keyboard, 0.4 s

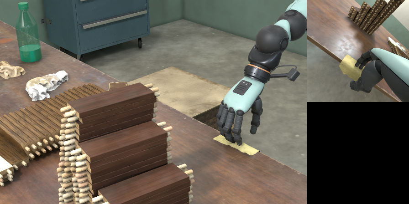R 199 622 1091, 4 100 3, -77 6 -64, 45, tips 14 16 124, 23 76 125, 5 77 125, -14 78 122, -35 78 109. Base. Camera 638, -2 43 90, 100 4 0

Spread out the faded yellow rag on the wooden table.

> a22 s18 e1 index 0 1 0
